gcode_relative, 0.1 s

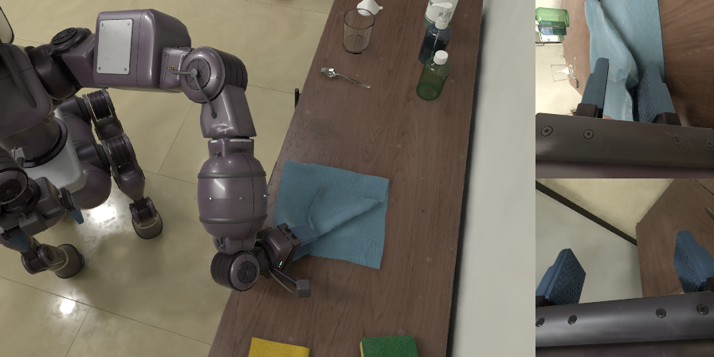R 587 75 955, 0 0 -100, 0 100 0, 94. L 794 497 836, -10 89 -44, 10 -43 -90, 33. Camera 1108 295 1691, -48 20 -85, 47 88 -5

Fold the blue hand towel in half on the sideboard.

T1 G91 G1 X-0.1 Y0.5 Z0.0
T2 G91 G1 X-0.6 Y-3.4 Z4.0 A-0.6 B-1.3 C0.7 S32.8
